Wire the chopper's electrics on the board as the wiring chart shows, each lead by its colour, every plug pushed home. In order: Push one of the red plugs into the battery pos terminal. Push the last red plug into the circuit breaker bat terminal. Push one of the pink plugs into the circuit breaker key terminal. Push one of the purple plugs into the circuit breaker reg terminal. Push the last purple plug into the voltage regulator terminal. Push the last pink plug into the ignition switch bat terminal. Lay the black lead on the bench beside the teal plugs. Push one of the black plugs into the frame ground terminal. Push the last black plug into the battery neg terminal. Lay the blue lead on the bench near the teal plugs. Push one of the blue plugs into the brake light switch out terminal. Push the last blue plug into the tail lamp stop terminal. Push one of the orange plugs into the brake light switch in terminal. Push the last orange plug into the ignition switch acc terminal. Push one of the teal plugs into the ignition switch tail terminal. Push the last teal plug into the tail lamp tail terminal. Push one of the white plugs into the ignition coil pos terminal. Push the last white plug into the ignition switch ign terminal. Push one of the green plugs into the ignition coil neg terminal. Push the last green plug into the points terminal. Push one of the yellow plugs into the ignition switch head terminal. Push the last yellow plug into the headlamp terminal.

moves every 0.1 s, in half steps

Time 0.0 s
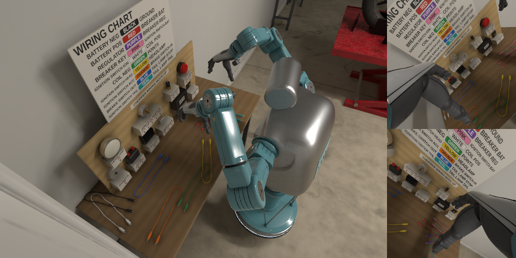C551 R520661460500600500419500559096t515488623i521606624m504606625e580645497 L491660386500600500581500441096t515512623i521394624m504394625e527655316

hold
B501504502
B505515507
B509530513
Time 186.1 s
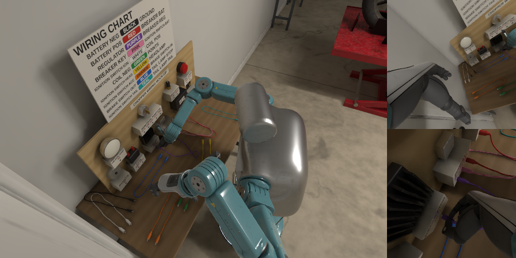C551 R431767433430566472533565569002t519533608i519554610m507544565e501695477 L476660318500600500597500476096t515512623i521394624m504394625e537654267

Rt500505497i502491495
Rt500507495i502489493
R493498503t501514492i503484489
R491498504t502520486i504478482
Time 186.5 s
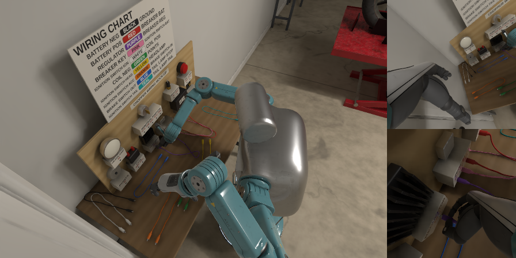C551 R431767433430566472533565569001t518533608i520554610m507544564e501695477 L476660318500600500597500476096t515512623i521394624m504394625e537654267

R488496504t503521486
R489500507m500500499
R488500509
R486500508m500501499
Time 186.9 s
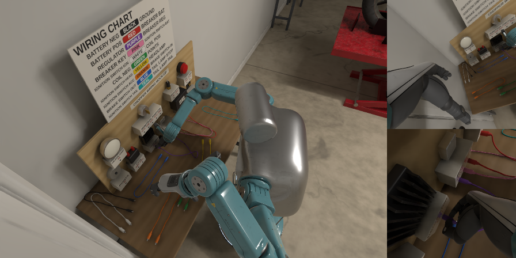C551 R430767434430566472533565569001t519533608i519554609m507545563e501695476 L476660318500600500597500476096t515512623i521394624m504394625e537654266

R485500509
R486500508
hold
hold
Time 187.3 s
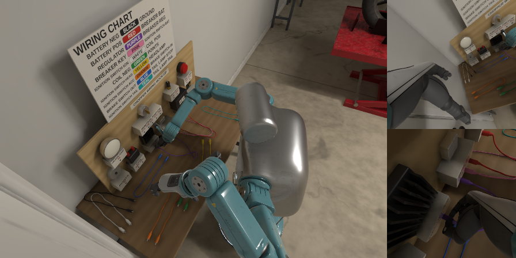C551 R429767434430566472533565569002t519533608i519554609m507545563e501696476 L476660318500600500597500476096t515512623i521394624m504394625e537654267

hold
R493498507t502518488i505480486
R497498505t502515490i504482488
R501498503t502514491i504484489
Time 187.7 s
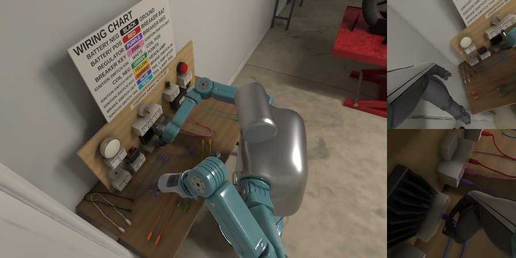C551 R429767434430566472533565569002t519533608i519554610m507545563e501696476 L476660318500600500597500476096t515512623i521394624m504394625e537654267

R503500502500500500500t501512492i503485490
R504500500i503486491
Rt501511492i503487491
Rt501510493
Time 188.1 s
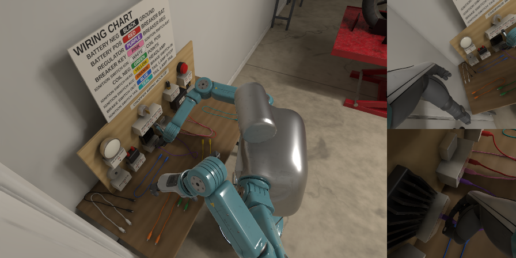C551 R430767434430566472533565569002t519533608i519554610m507545563e501695477 L476660318500600500597500476096t515512623i521394624m504394625e536654267

Ri503487492
Rt501508495i502490494
Rt500503498i501497498
Rt500499500i500501500
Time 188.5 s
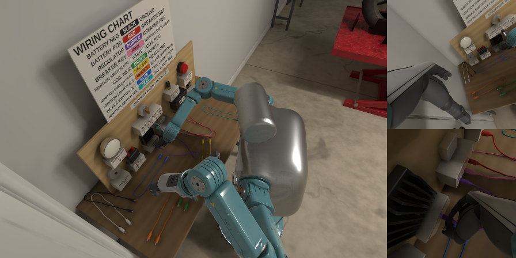C551 R430767434430566472533565569002t519533608i519554610m507545563e501695477 L476660318500600500597500476096t515512623i521394624m504394625e537654267

hold
Rt500498500i499502500
R500500500t500497500i499503500
Rt500494500i499507499m500499502
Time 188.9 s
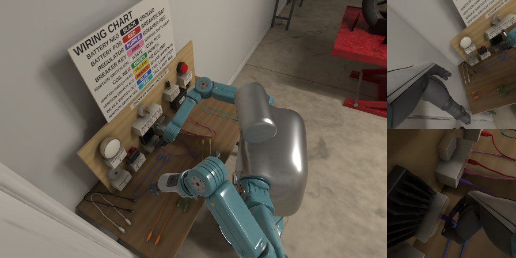C551 R430767434430566472533565569007t519529608i518557610m507545563e501695477 L476660318500600500597500476096t515512623i521394624m504394625e537654267

Rt499493499i499511499m500499505
Rt498497499i499508499m500500506
Rt499501499i500504499m500500506
R502498501t499503499i500501499m500500505
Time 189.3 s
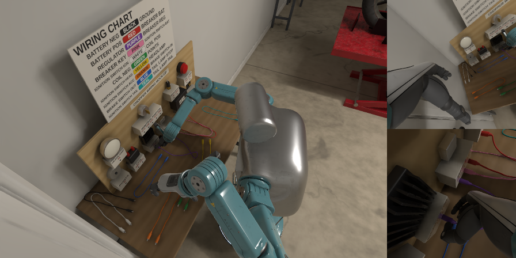C551 R430767434430566472533565569014t518526607i517566608m507544570e501695477 L476660318500600500597500476096t515512623i521394624m504394625e537654267

R513490501m500499505
R524482503
R535474505503498499500t500501500
R543470506508496495500e513466517
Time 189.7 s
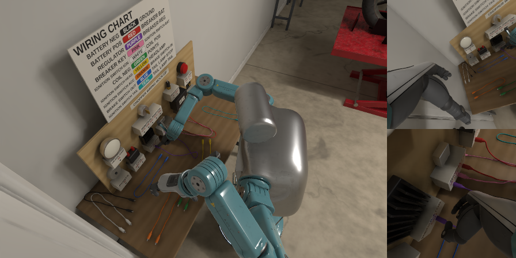C551 R436763435431567472533563570012t517528607i517566608m507543574e503693480 L476660318500600500597500476096t515512623i521394624m504394625e537654267

R549472505514490490500
R547476504518486486500
R545482504521484485500
R542484505524484484500
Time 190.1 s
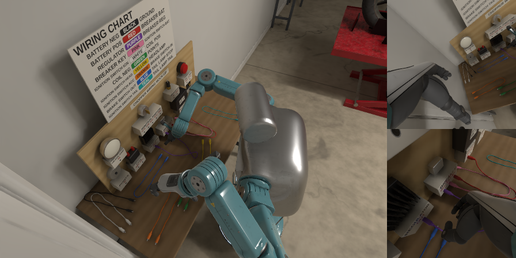C551 R446758436440576475530550581012t517528607i517566608m507543574e504686481 L476660318500600500597500476096t515512623i521394624m504394625e537654266

R538486507524484484500
R533490511522484483500
R530494521521484482500
R527500529522484480500
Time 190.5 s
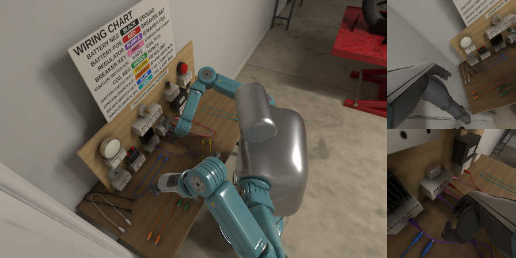C551 R454757440453586482525533591012t517528607i517566608m507543574e504681480 L476660318500600500597500476096t515512623i521394624m504394625e537654266

R524502536522484480500
R525504539522486480500
R527510543522486480500
R531516545522486480500
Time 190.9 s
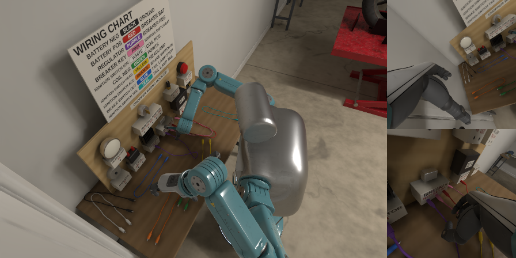C551 R460759449467594492518514597012t517528607i517566608m507543574e505680481 L476660318500600500597500476096t515512623i521394624m504394625e537654266

R529516544519486481500
R525514539517488484500e504494505
R520514532513492487500
R516510524511494490500
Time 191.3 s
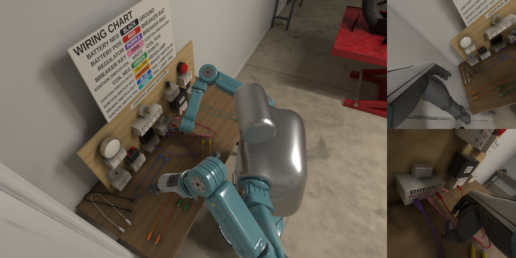C551 R465762457478598500511502599012t517528607i517566608m507543574e506679483 L476660318500600500597500476096t515512623i521394624m504394625e536655267

R509504512
hold
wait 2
R500500500
hold
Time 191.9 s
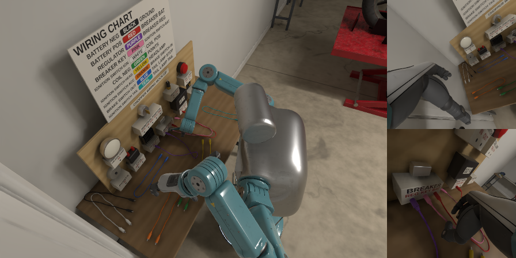C551 R466762458479598502510500600012t517528607i517566608m507543574e507679483 L476660318500600500597500476096t515512623i521394624m504394625e536654267

R496504502
R491508504500502500500
R489516507
R489522507500504500500
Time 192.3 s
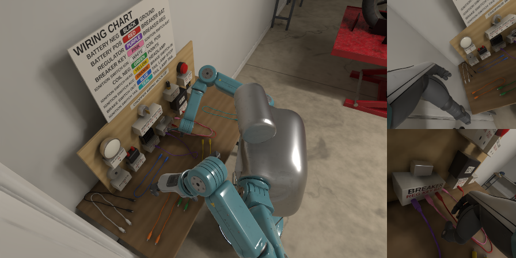C551 R464765459479598502511500599012t517528607i517566608m507543574e506681483 L476660318500600500597500476096t515512623i521394624m504394625e536654267

R491528506500504500500
R493532503500504500500
R497536501
R497532501
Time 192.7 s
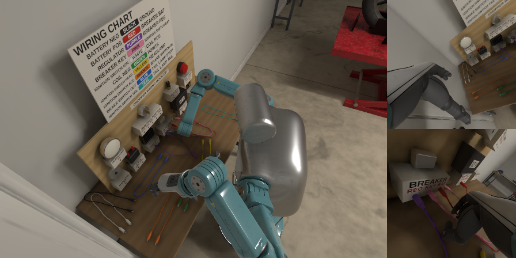C551 R463771460479598503514500599012t517528607i517566608m507543574e504685481 L476660318500600500597500476096t515512623i521394624m504394625e536654267

R500524500
R502516501
R502510501
hold
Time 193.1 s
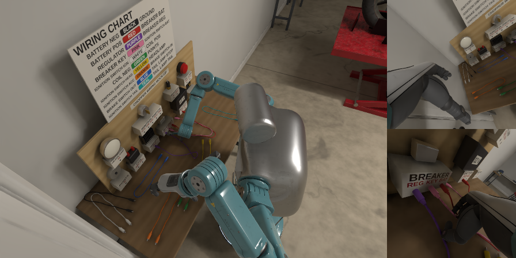C551 R463775460479598503513500599012t517528607i517566608m507543574e503688481 L476660318500600500597500476096t515512623i521394624m504394625e536654267

hold
hold
Rt501505500i501495500
hold
Ri500495500
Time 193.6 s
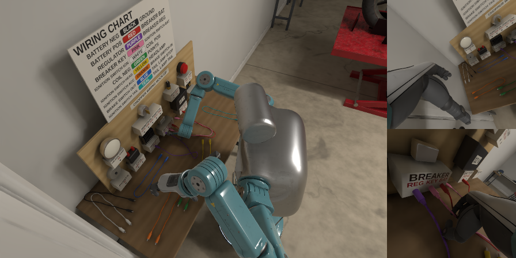C551 R463775460479598503513500599006t518532607i518562608m507543574e503688481 L476660318500600500597500476096t515512623i521394624m504394625e536654267

Rt500502500i500495500
Ri501495500
Rt500502500i501495500
Rt500503500i501495500
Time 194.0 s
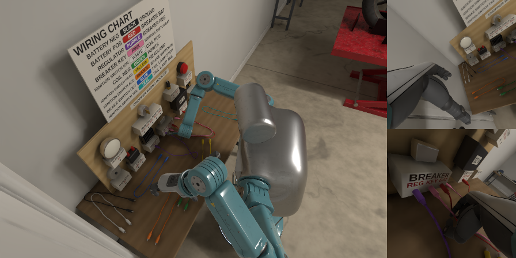C551 R463775460479598503513500599001t518534607i519556608m507543574e503688481 L476660318500600500597500476096t515512623i521394624m504394625e536654267

Rt500503500i500495500
Rt500503500i500495500
Rt500503499i501495499
Rt500503500i501495499
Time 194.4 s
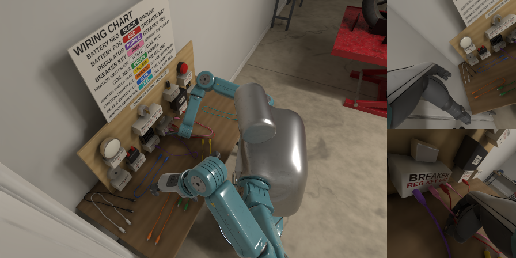C551 R463775460479598503513500599000t518538607i520551608m507543574e503688481 L476660318500600500597500476096t515512623i521394624m504394625e536654267

Rt500504500
Rt500504500i500497499
Rt500505499
Rt500506499
Rt500506499
hold
Rt501507499
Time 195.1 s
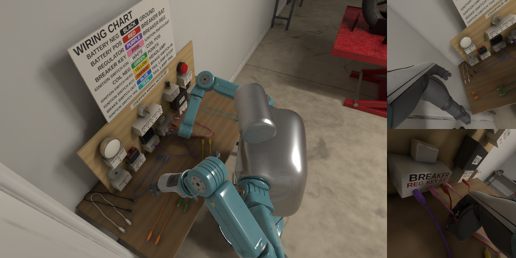C551 R463775460479598503513500599000t517541609i519551609m507544574e503688481 L476660318500600500597500476096t515512623i521394624m504394625e536654267

Rt501504497i501496497
Rt501506495i501494495m500500497
Rt502508494i502492494
Rm500500497
Rm500500497
Rt501508496m500500497
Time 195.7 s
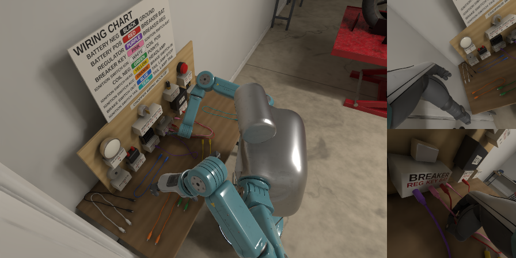C551 R463775460479598503513500599000t517541607i519551608m507544571e503688481 L476660318500600500597500476096t515512623i521394624m504394625e536654267

Rm500500497
Rm500500497
Rm500500497
Rm500500497
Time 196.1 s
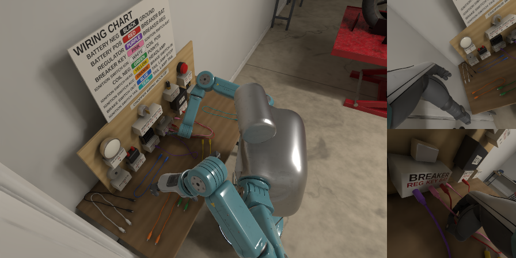C551 R463775460479598503513500599000t517541607i519551608m507544566e503688481 L476660318500600500597500476096t515512623i521394624m504394625e536654267

Rm500500497
Rm500501498
Rm500501498
hold
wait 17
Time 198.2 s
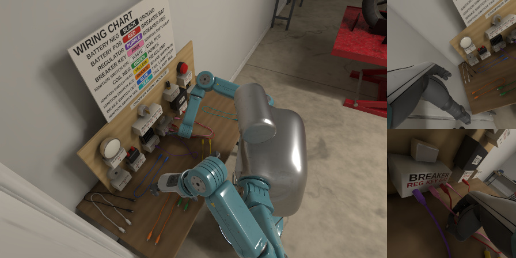C551 R463775460479598503513500599000t517541607i519551608m507545563e503688481 L476660318500600500597500476096t515512623i521394624m504394625e536654267

R507498500499500497500
R516494501499498494500
R526490504498498492500
R532490506498498487500
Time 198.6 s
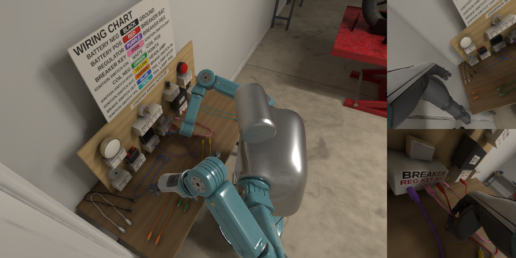C551 R467773460484599502512500599000t517541607i519551608m507545563e505687483 L476660318500600500597500476096t515512623i521394624m504394625e536654267

R537488509500496486500
R540488511500496486500
R543490510498496485500
R545492511498498485500
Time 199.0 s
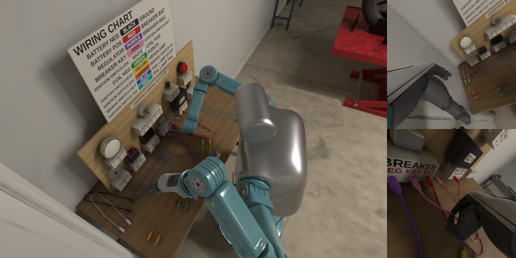C551 R477771462494600500509500600000t517541607i519551608m507545563e508684487 L476660318500600500597500476096t515512623i521394624m504394625e536654267

R544494513498496487500
R543496518499496490500e517488518
R542498519501496491500
R541496521501498491500
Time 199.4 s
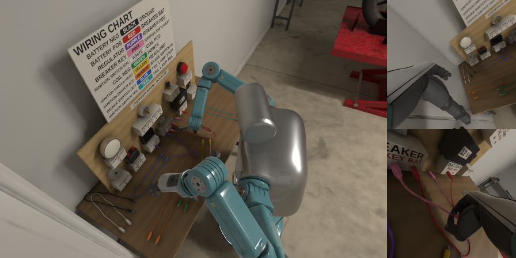C551 R486770466501600500507500600000t517541607i519551608m507545562e511682491 L476660318500600500597500476096t515512623i521394624m504394625e536654267

R539496520500498488500
R539498520500496488500
R539498520499496490500
R538498522499496490500
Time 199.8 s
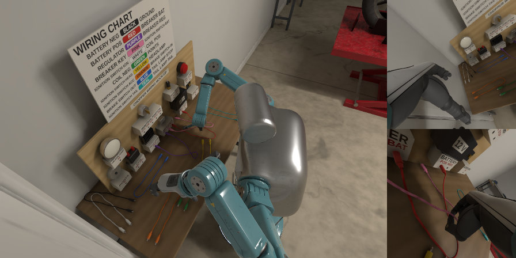C551 R495769470509600500504500600000t517541607i519551608m507545562e516681496 L476660318500600500597500476096t515512623i521394624m504394625e536654267

R537498523499498490500e527506529
R535498524501498491500e531516533
R534500526500496493500
R531500526500496493500
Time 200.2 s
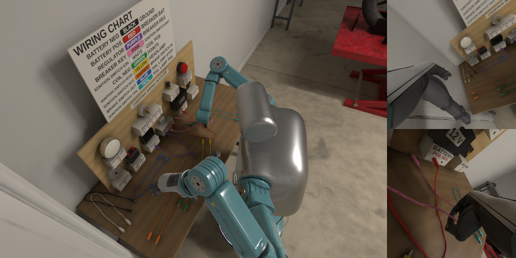C551 R502769476515599500502500600000t517541607i519551608m507545562e522683502 L476660318500600500597500476096t515512623i521394624m504394625e537654266

R525502520
R515500514500500496500
R507500507499500497500
hold
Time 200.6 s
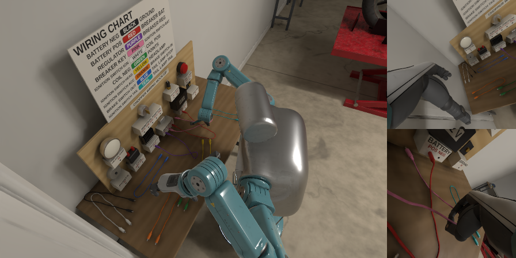C551 R505769478517598499501500600000t517541607i519551608m507545562e526683505 L476660318500600500597500476096t515512623i521394624m504394625e537654266

hold
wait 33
R502500504
R507500507
R508500510501500498500
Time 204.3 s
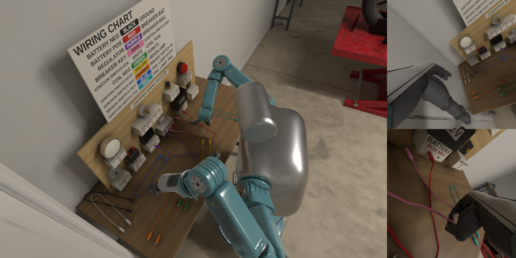C551 R506769479517598499501500600000t517541607i519551608m507545562e527683506 L476660318500600500597500476096t515512623i521394624m504394625e537654266

R508500510
R506502509
R507502507
R509500508499500497500
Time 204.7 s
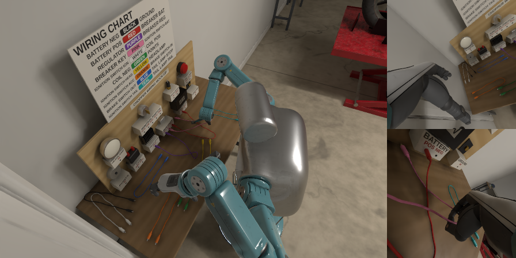C551 R507769481518598500501500600000t517541607i519551608m507545562e529683507 L476660318500600500597500476096t515512623i521394624m504394625e537654266

R509500508
R508502510
R508502510
R509502508e514508511
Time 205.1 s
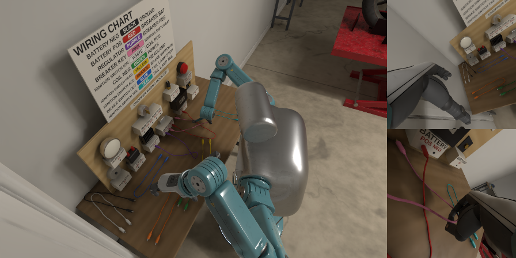C551 R509770482519598500501500600000t517541607i519551608m507545562e531683508 L476660318500600500597500476096t515512623i521394624m504394625e537654266

R509500508
R509500508501500498500e514512511
R509500508
R509502508499500497500
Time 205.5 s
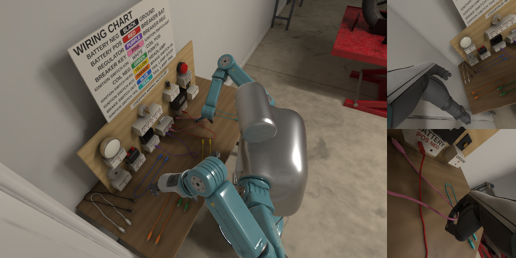C551 R511770484520598500501500600000t517541607i519551608m507545562e534685511 L476660318500600500597500476096t515512623i521394624m504394625e537654266

R508500510
R510500511
R511500509
R509500508501500498500
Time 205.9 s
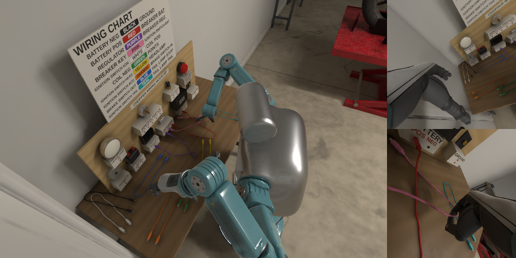C551 R513770486521598500501500600000t517541607i519551608m507545562e537686512 L476660318500600500597500476096t515512623i521394624m504394625e537654266

R509502508
R509502508
R509500508
R509500508499500497500
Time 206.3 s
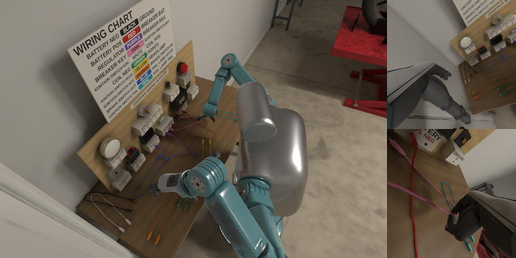C551 R515770488521598500501500600000t517541607i519551608m507545562e539686513 L476660318500600500597500476096t515512623i521394624m504394625e537654266

R511500509
R511500509e520510510
R509502508
R509502508
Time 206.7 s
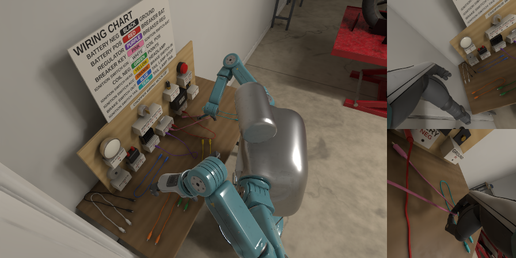C551 R517770489523597500501500600000t517541607i519551608m507545562e542687515 L476660318500600500597500476096t515512623i521394624m504394625e537654266

R509502508e518512509
R508500510501500498500
R509500508
R509500508
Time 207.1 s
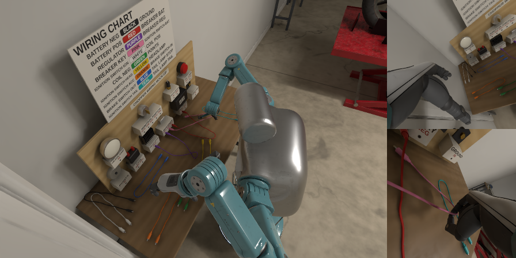C551 R518770491524597500501500600000t517541607i519551608m507545562e545689516 L476660319500600500597500476096t515512623i521394624m504394625e536654267

R509502508498500499500
R508502510
R508502510e518512504
R509500508501500498500
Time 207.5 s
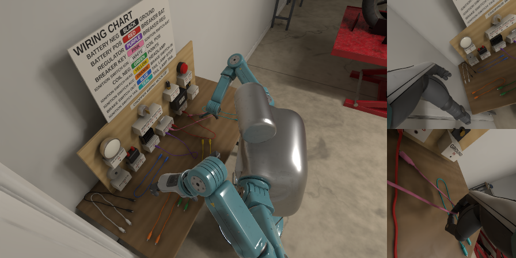C551 R520770493524597499501500600000t517541607i519551608m507545562e549690517 L476660318500600500597500476096t515512623i521394624m504394625e537654267

R509500508e516512505
R507502507
R508502510
R508500510
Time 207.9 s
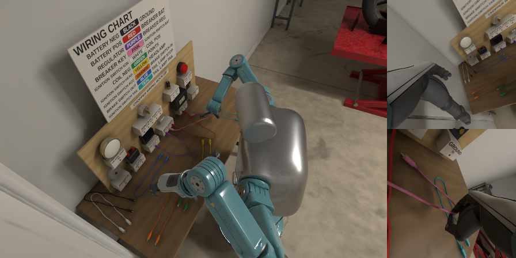C551 R522771495525597500501500600000t517541607i519551608m507545562e552692518 L476660318500600500597500476096t515512623i521394624m504394625e537654266

R509500508501500498500
R509500508
R508500510e520510505
R508500510498502499500
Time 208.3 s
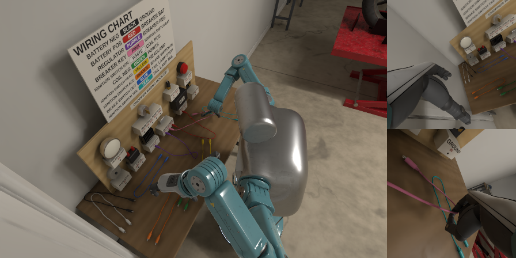C551 R524771497526597500501500600000t517541607i519551608m507545562e555693519 L476660318500600500597500476096t515512623i521394624m504394625e537654267

R509502508
R508500510
R510500511501500498500e521512504
R510500511
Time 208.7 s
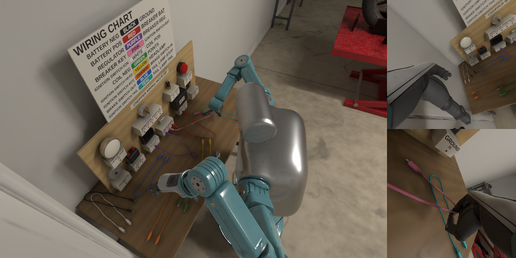C551 R525771499527596500501500600000t517541607i519551608m507545562e559695520 L476660318500600500597500476096t515512623i521394624m504394625e537654267

R509500508
R509500508
R509500508
R509500508499500497500
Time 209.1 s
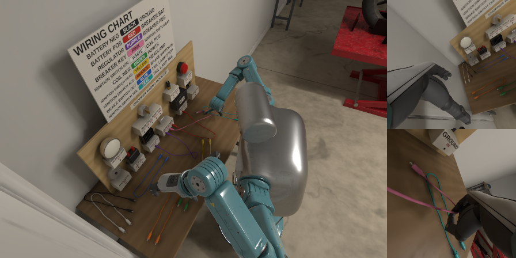C551 R527771500527596500501500600000t517541607i519551608m507545562e563696520 L476660318500600500597500476096t515512623i521394624m504394625e537654266

R507500507
R507500507
R509500508
R509500508e521512501
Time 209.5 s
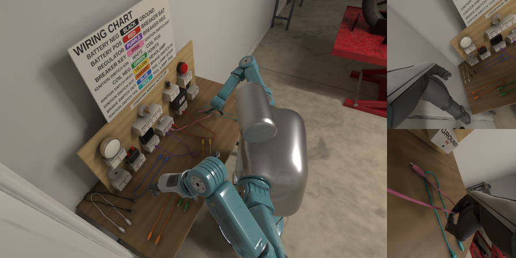C551 R529771502529596499501500600000t517541607i519551608m507545562e566697521 L476660318500600500597500476096t515512623i521394624m504394625e537654266

R509500508
R509500508501500498500
R506500509
R508500510499500497500
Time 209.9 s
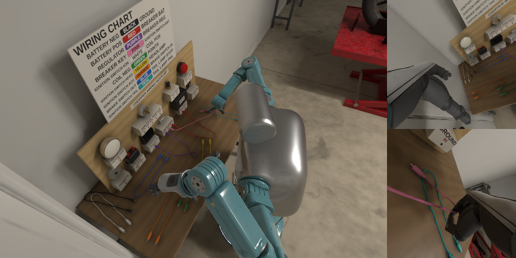C551 R531771504529596500501500600000t517541607i519551608m507545562e569698521 L476660318500600500597500476096t515512623i521394624m504394625e536654267

R509500508
R509500508
R511500509
R511500509
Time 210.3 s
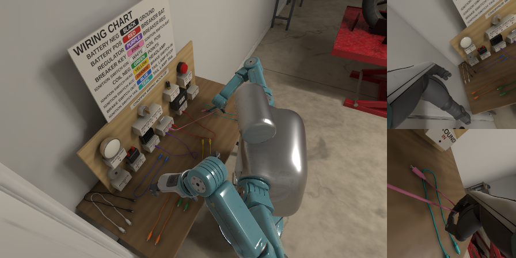C551 R533770505530595499501500600000t517541607i519551608m507545562e573699521 L476660318500600500597500476096t515512623i521394624m504394625e536654267

R511502509501500498500
R509502508
R507500507
hold
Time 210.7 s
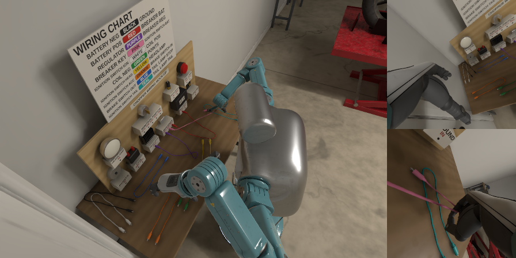C551 R534771507531595500501500600000t517541607i519551608m507545562e575700520 L476660318500600500597500476096t515512623i521394624m504394625e536654267

hold
hold
hold
hold
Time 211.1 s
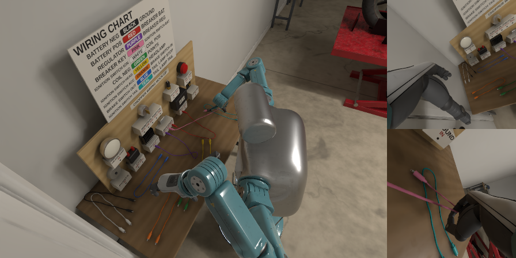C551 R534770507531595500501500600000t517541607i519551608m507545562e575700520 L476660318500600500597500476096t515512623i521394624m504394625e536654267

hold
hold
hold
hold
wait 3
